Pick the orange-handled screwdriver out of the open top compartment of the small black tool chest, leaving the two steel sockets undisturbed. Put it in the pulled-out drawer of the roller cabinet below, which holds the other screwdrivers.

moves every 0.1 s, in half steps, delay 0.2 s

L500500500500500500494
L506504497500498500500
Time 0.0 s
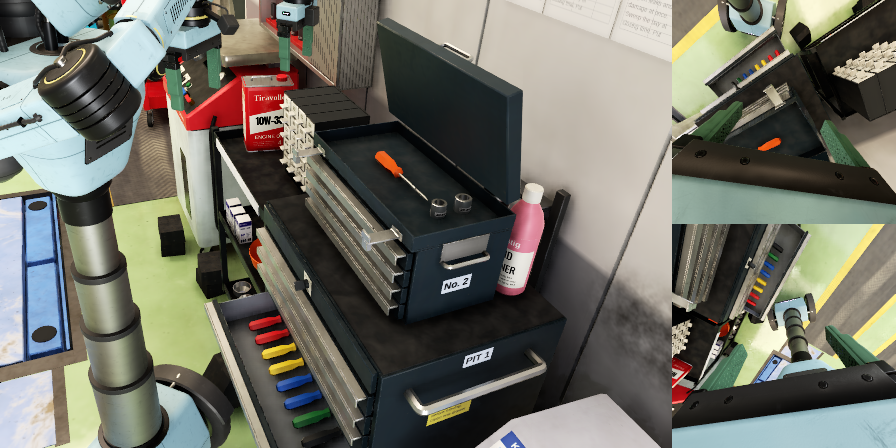C534 R444600496501600499464500407110e425572429 L484605568501600500536500593110e437561627

L515510490500494500489
L525516486497484500500
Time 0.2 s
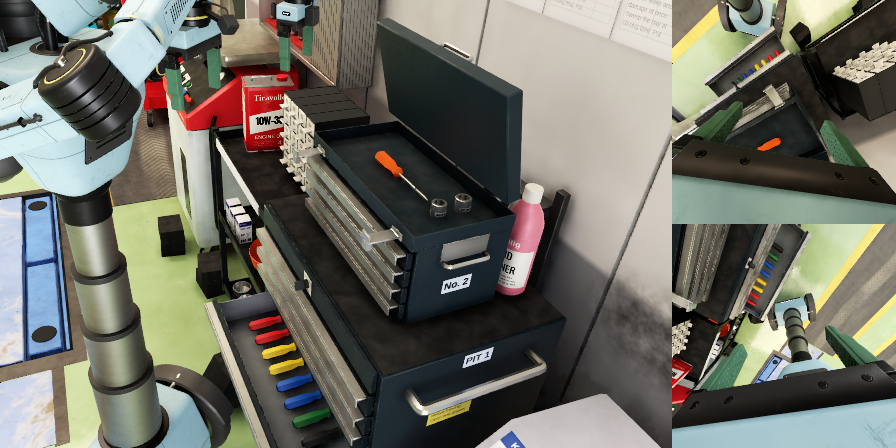C534 R444600496501600499464500407110e425572429 L484605568501600500535500594104e437561627

L534518483496470499495
L539520480494456497500
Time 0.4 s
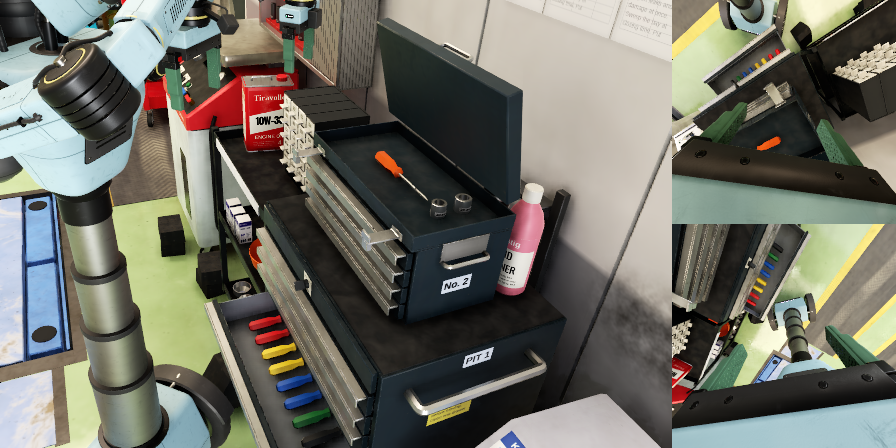C534 R444600496501600499464500407110e425572429 L487606567500600499530500595098e439560625

L542522477494446497494
L544524476494440497500
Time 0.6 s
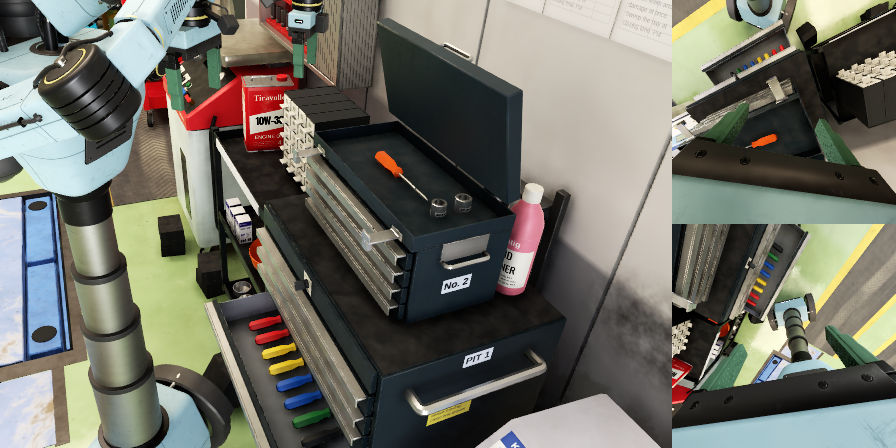C534 R444600496501600499464499407110e425572429 L491609564501600498514502599093e441559623

L546526476491438497494
L546528476491436497500
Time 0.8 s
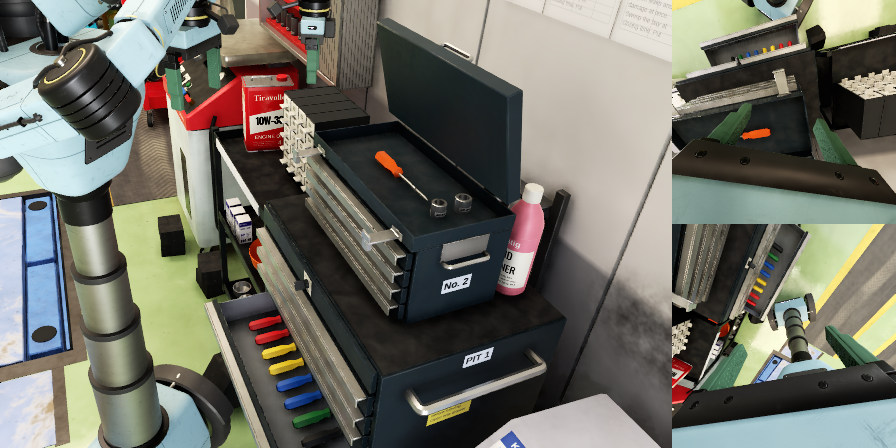C534 R444600496501600499464499407110e425572429 L496611562503600496491504600087e443557619

L546528476493436496494
L545528477493436496500
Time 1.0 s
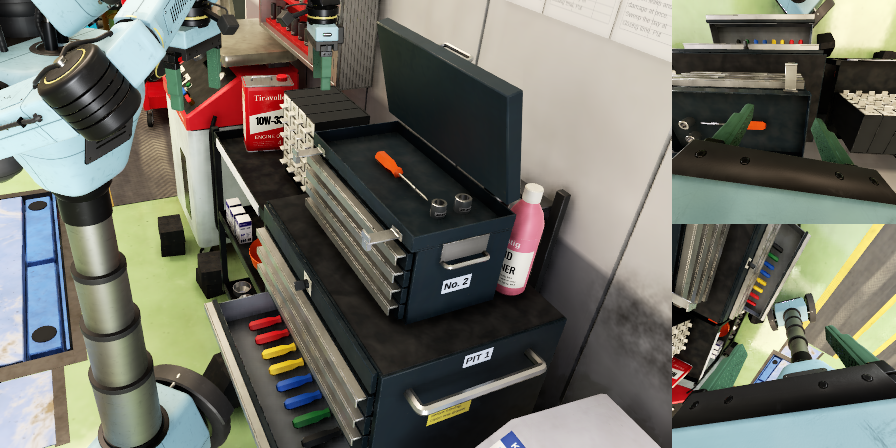C534 R444600496501600499464499407110e425572429 L502614559505600494468507594081e445556616

L545528477491436497495e527502473
L546528478491436497500e532514479
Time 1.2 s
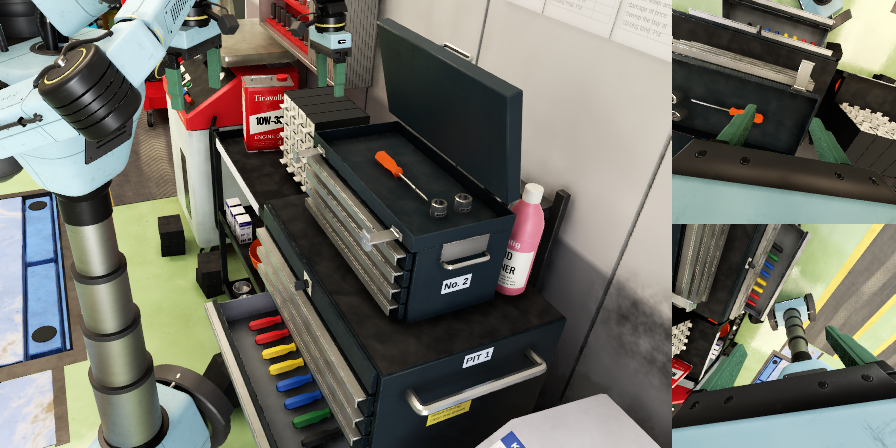C534 R444600496501600499464499407110e425572429 L507617557508599493446510584075e447554612

L548530480493436496494e532520481
L547532481493436496500e534524483
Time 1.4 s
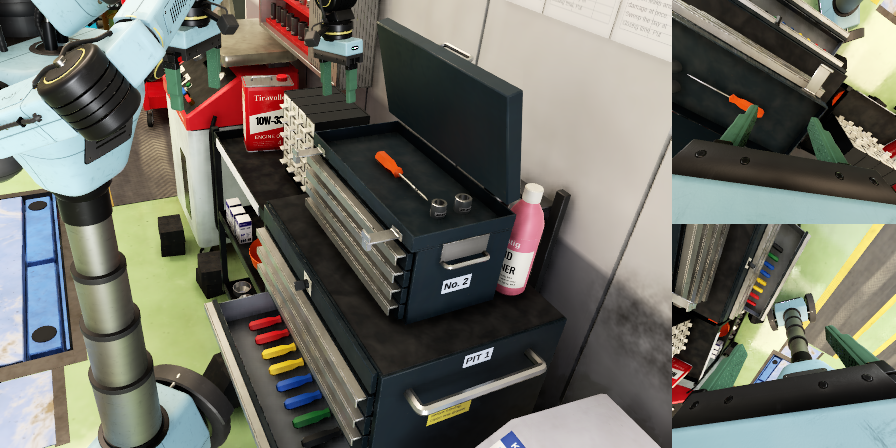C534 R444600496501600499464500407110e425572429 L512620555510599492427513568070e451556609

L544532481491434497494e534524480
L544534481491434497500e532522476
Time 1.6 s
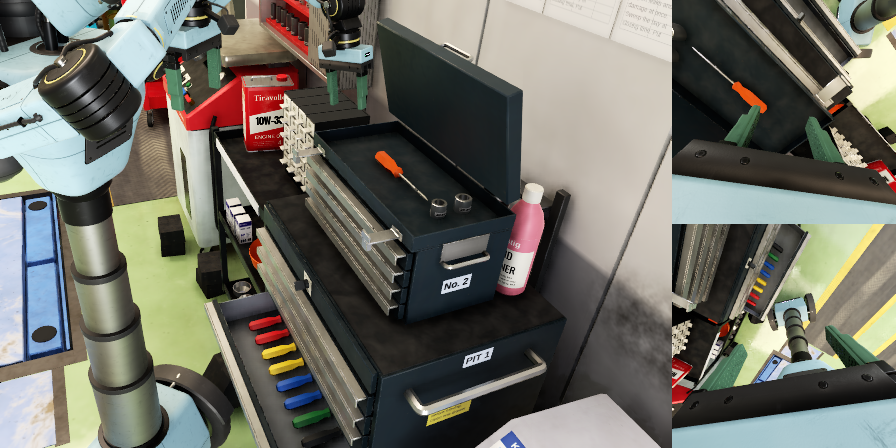C534 R444600496501600499464499407110e425572429 L517624553513599493413515548064e454558607

L545534483493436496496e532524473
L544534484493438496500e529522473
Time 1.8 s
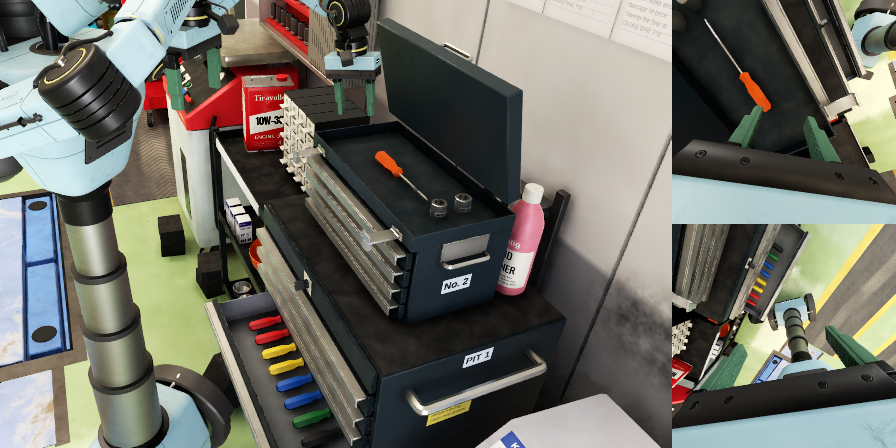C534 R444600496501600499464499407110e425572429 L522628551515599493404517524058e458561604

L541534487494440497500e530526476
L535532490494446497500
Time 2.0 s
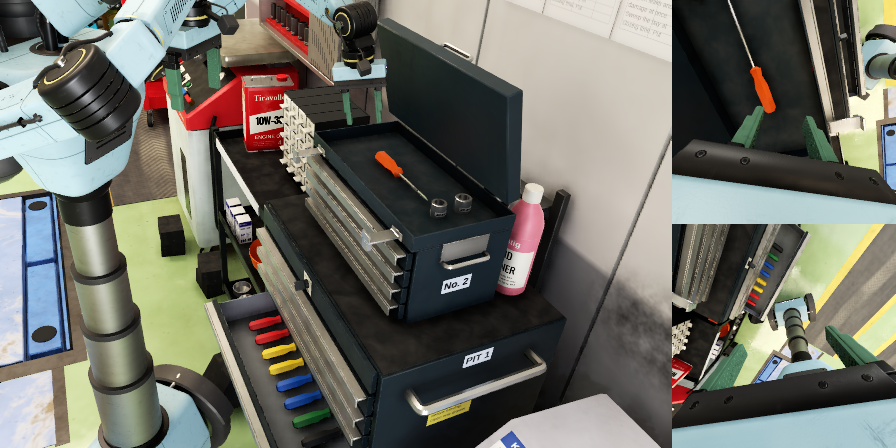C534 R444600496501600499464499407110e425573429 L526631550518598495402518507054e460562603

L530530493494454497500
L525530494494464497500
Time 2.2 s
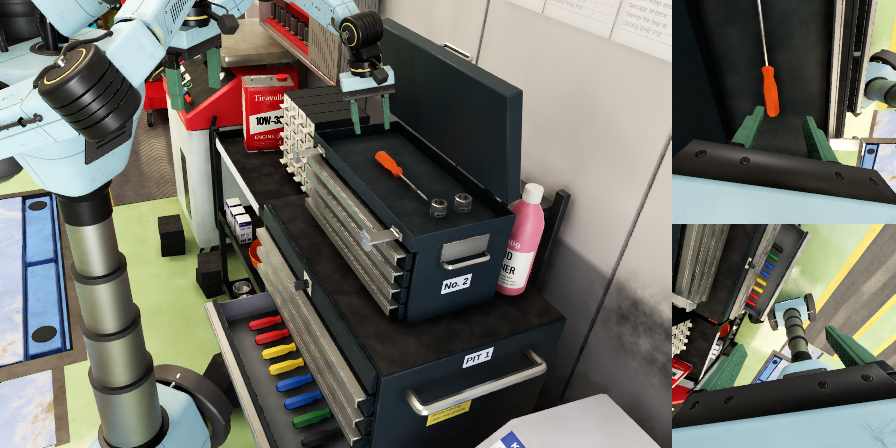C534 R444600496501600499464499407110e425572429 L531635549519598497404519480054e464566598

L525532494496476499500
L520530497499486499500
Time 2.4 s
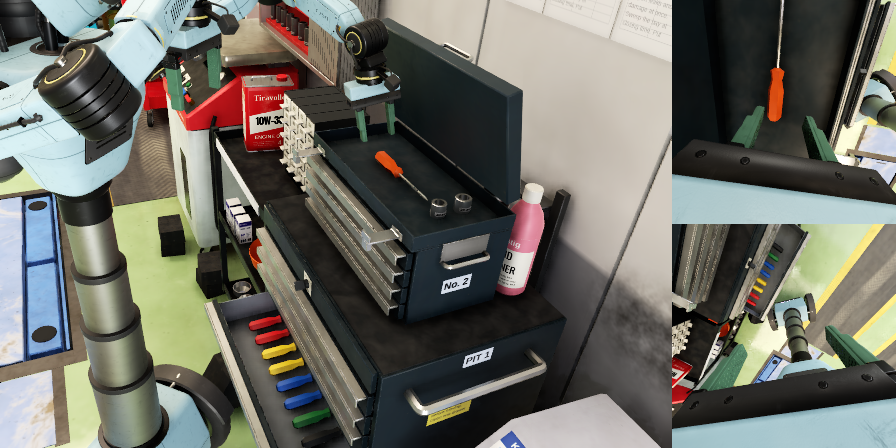C534 R444600496501600499464499407110e425572429 L533637548520598498407519469054e465566597

L514522500
L507512501
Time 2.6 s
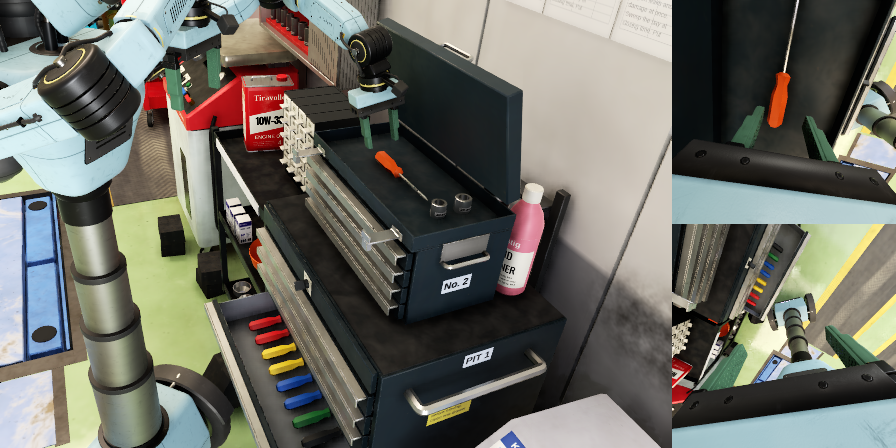C534 R444600496501600499464500407110e425572429 L535641548521598498410519461054e467567594

hold
hold
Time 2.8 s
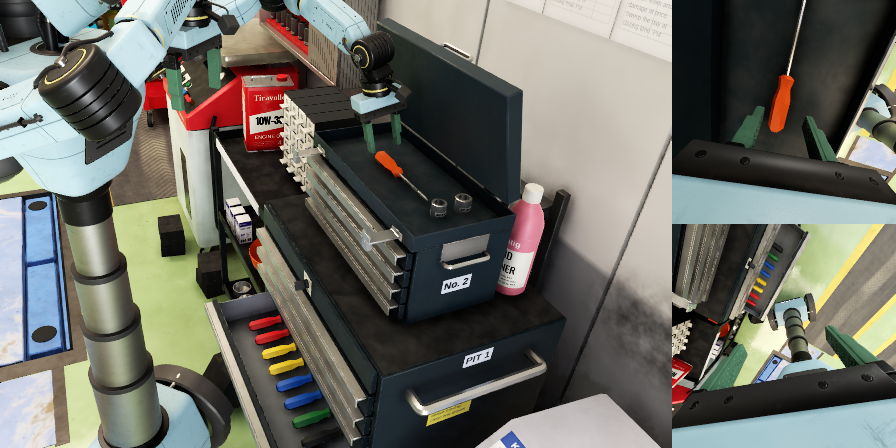C534 R444600496501600499464499407110e425572429 L537643548521598499410519460054e468569593

L500502500
L504510501
L509518503500500500496
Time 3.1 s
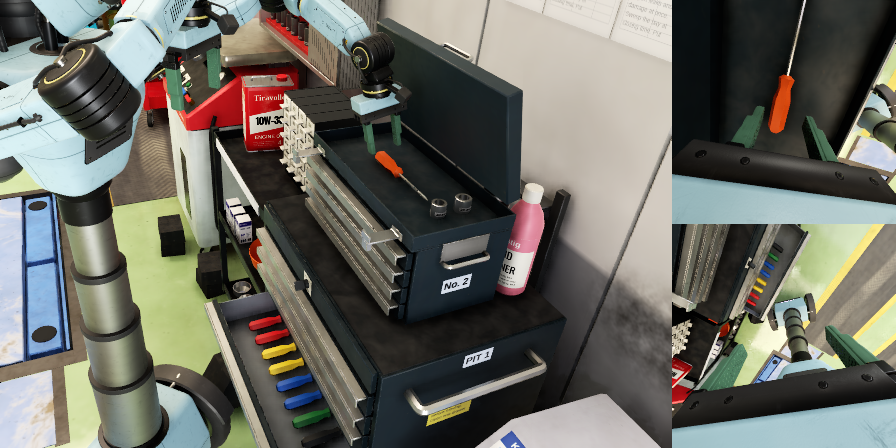C534 R444600496501600499464500407110e425572429 L537643548521598499410519460054e468569593

L511526503
L511534500500500500496
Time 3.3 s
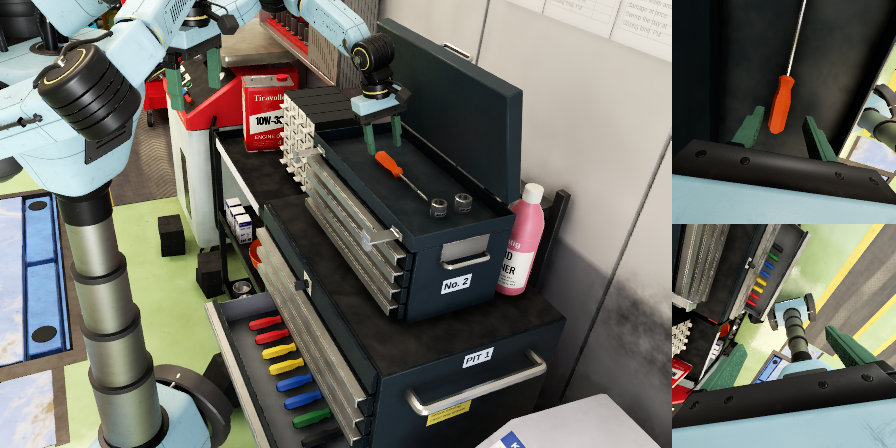C534 R444600496501600499464500407110e425572429 L537644548521598499410519460054e469569593

L510534499
L508528500500500500496
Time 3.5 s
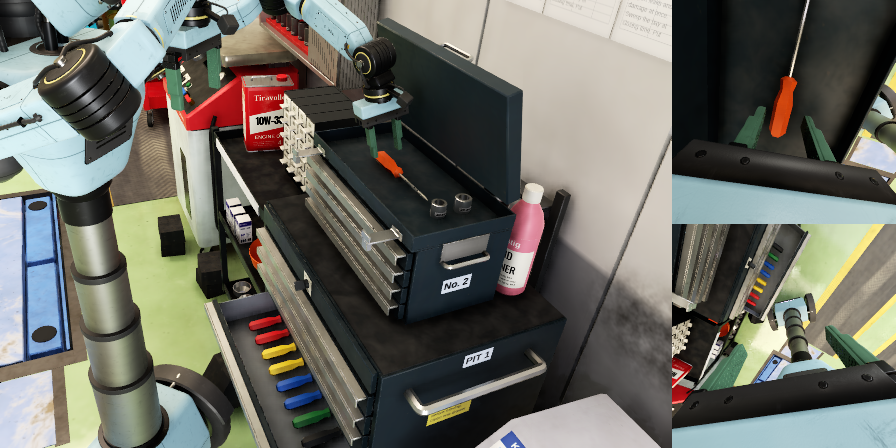C534 R444600496501600499464500407110e425572429 L538648549521598499410519460046e470572591

L504520501
L503516500500500500460
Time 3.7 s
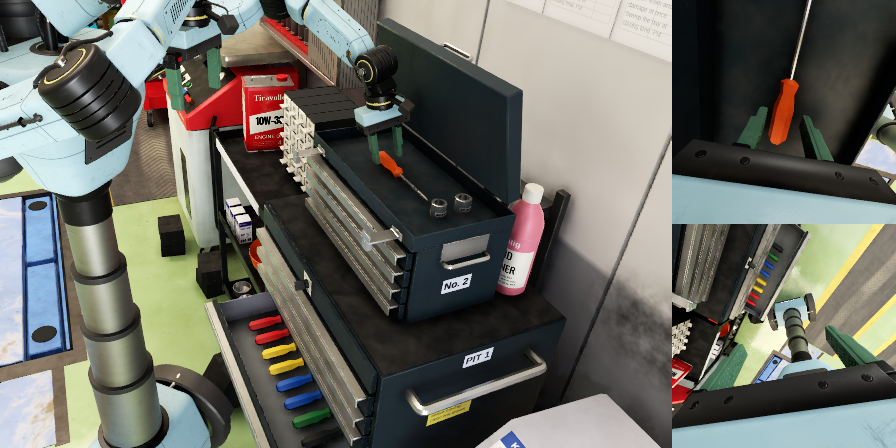C534 R444600496501600499464500407110e425572429 L539652548521598499410519460042e471574591

L501508499500500500460
L500504500500500500470
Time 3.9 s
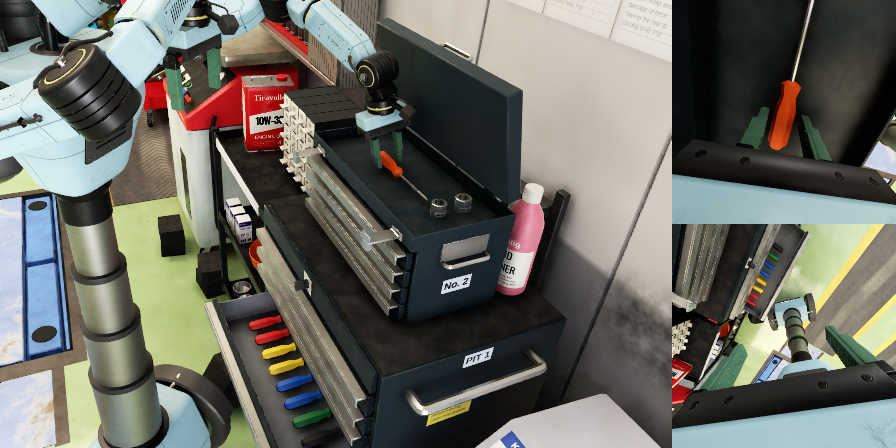C534 R444600496501600499464500407110e425572429 L540654548521598499410519460036e472574590

hold
hold
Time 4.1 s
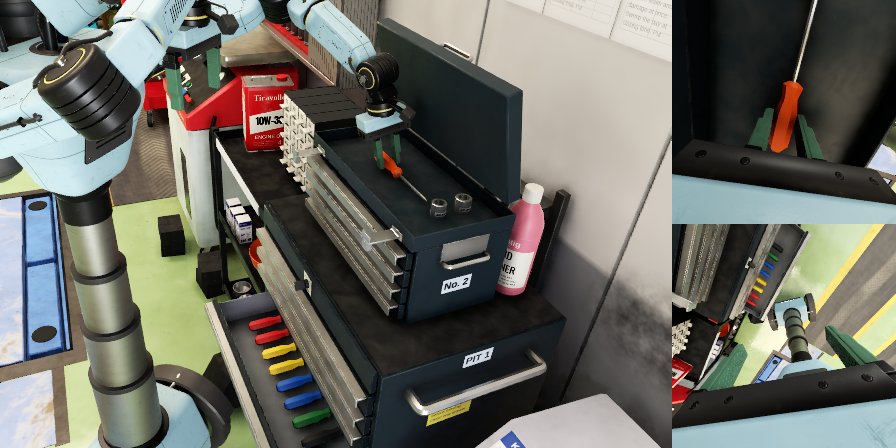C534 R444600496501600499464500407110e425572429 L540654548521598499410519460030e472575590

hold
L496494499
L489480500
L476464510
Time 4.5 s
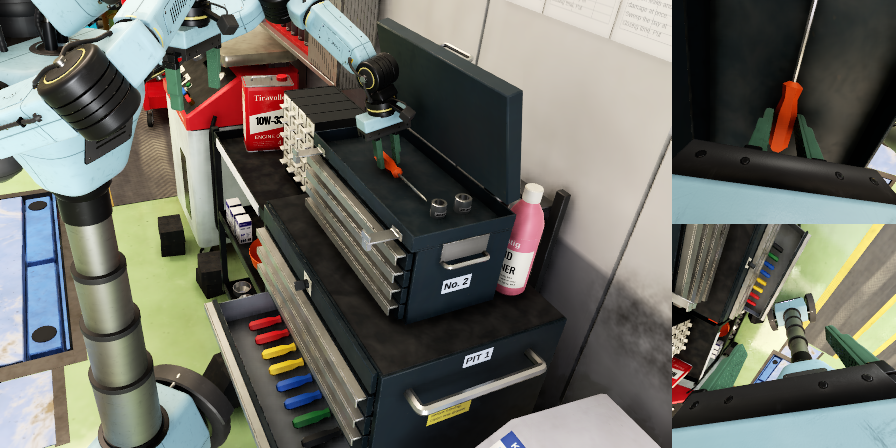C534 R444600496501600499464500407110e425572429 L540654548521598499410519460029e471574590

L461452520
L441452534e459468561
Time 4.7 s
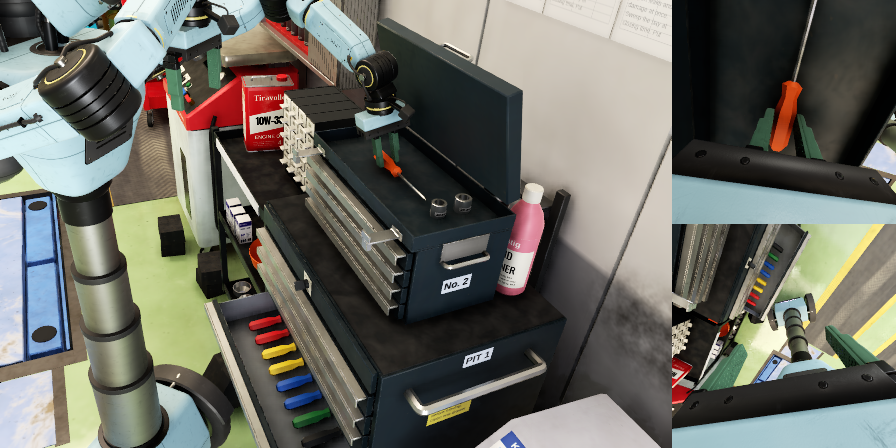C534 R444600496501600499464500407110e425572429 L538651548521598499410519460028e470571592

L424458546499500501500
L413466554497500503500
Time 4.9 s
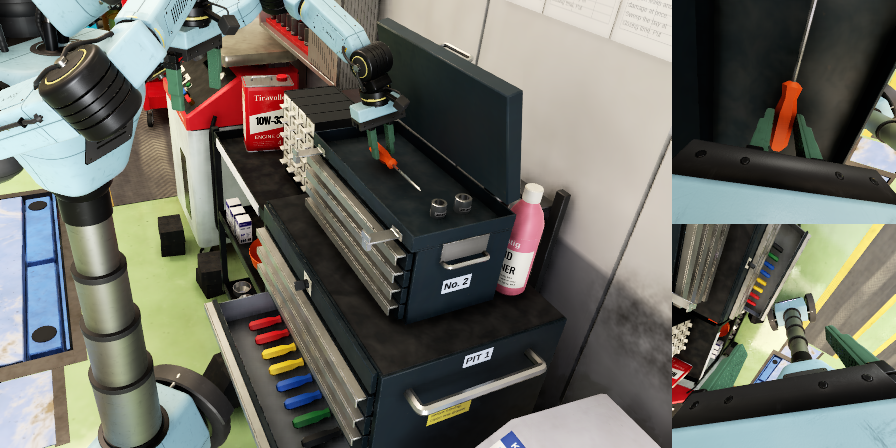C534 R444600496501600499464500407110e425573429 L533646551522598499410519460028e465568599

L409474559497502506500
L407480557496502510500
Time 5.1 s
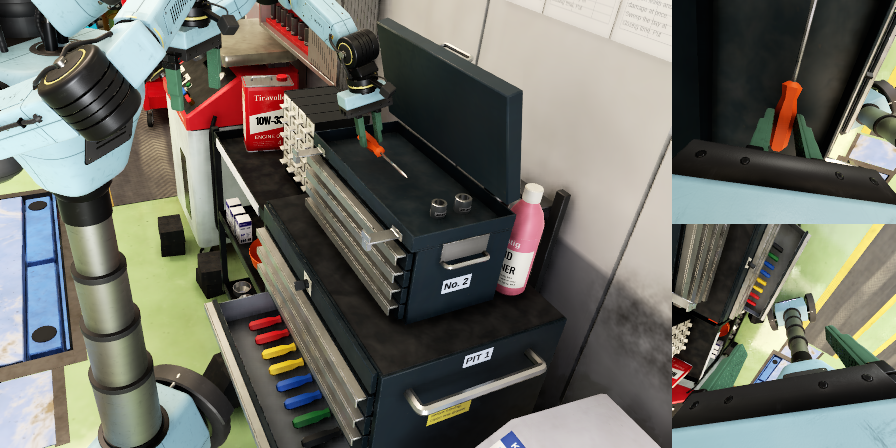C534 R444600496501600499464500407110e425573429 L525642557521598498410519460028e458565609

L404484557494502511500
L401488557493504513500e430552597
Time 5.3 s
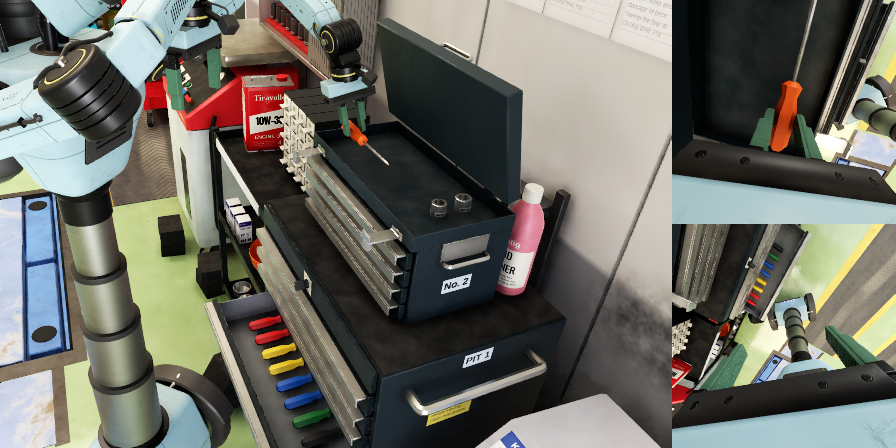C534 R444600496501600499464500407110e425573429 L514639563519598496410516461028e451566618

L403492553492504511500
L415496543492504511500
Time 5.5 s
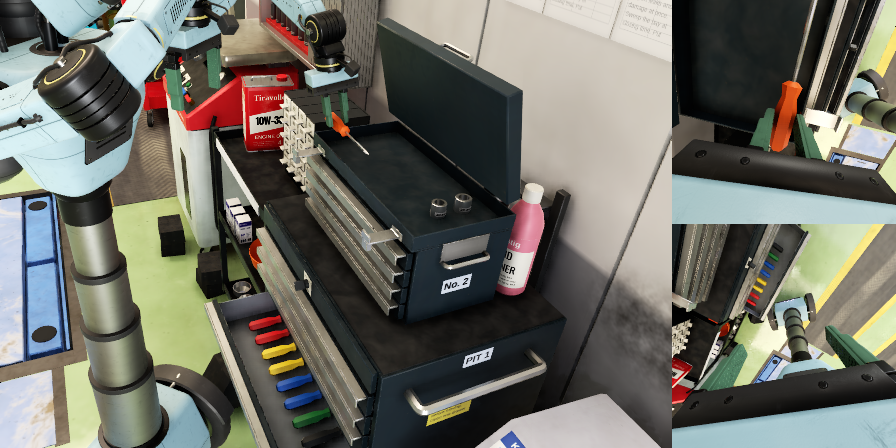C534 R444600496501600499464500407110e425573429 L504637569516599493409512461028e443571629

L430500532493504513500
L437504527494504514500
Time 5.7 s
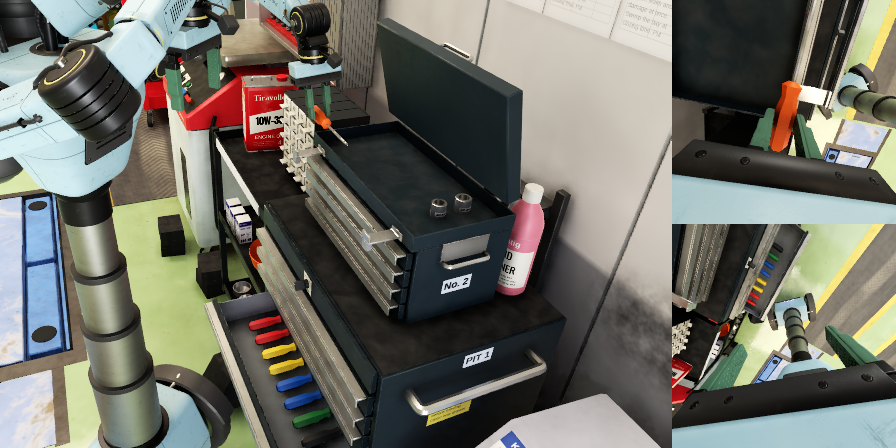C534 R444600496501600499464500407110e425573429 L494637575512599489408507462028e437581638

Re501500501 L444510520496504513500e499670521
L451518513494504511500e511678497
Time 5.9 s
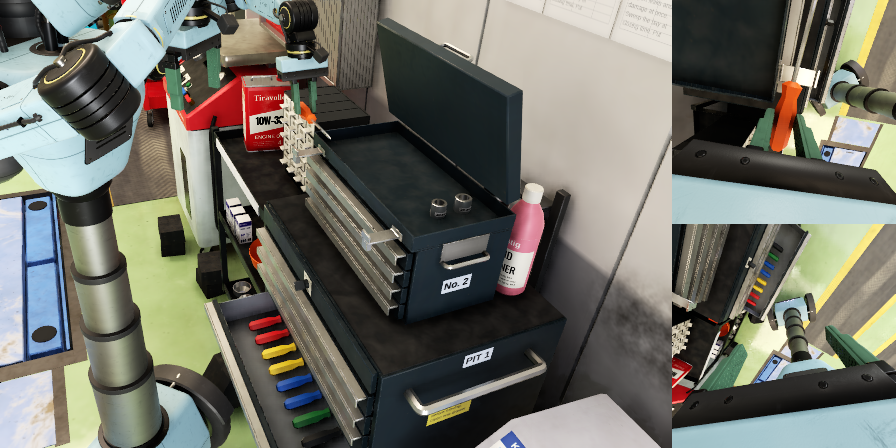C534 R444600496501600499464500407110e425573429 L488637577509599487407503463028e435586641

L455526509494502511500e501630487
L453530510496502513500e484584493
